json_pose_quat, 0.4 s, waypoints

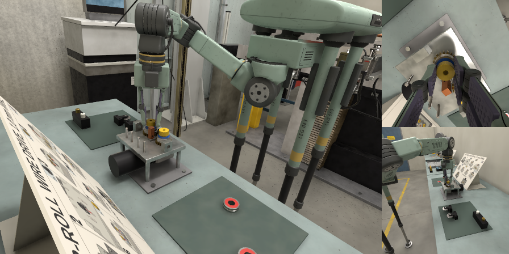R 655 -52 129, 0 0 -100, -86 52 0, 24. Base. Camera 958 459 390, -60 -68 -43, -77 63 9
{"arm": {"position": [0.655, -0.052, 0.129], "rotation": [0.000, 0.492, -0.871, 0.001], "gripper": 0.024}, "base": [0.000, 0.000, 0.000]}

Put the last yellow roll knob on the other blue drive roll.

{"arm": {"position": [0.654, -0.051, 0.129], "rotation": [0.000, 0.495, -0.869, 0.001], "gripper": 0.039}}
